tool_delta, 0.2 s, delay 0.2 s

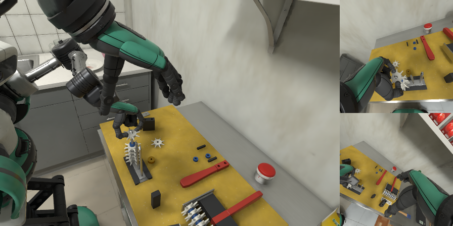R -44 178 275, 0 100 0, 87 0 49, 96, tips 15 -12 123, 21 106 124, 4 106 125, -13 107 122, -28 104 102. L -101 426 447, 13 96 -25, -68 -10 -72, 14, tips 17 -26 107, 18 -66 108, 6 -44 64, -10 -43 57, -21 -41 52. Base. Camera 613, 3 59 81, 100 -6 0

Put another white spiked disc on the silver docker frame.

R500500500 L499500502500500500486t499498498i500504498m500500500r500500500l500500500 B500500500
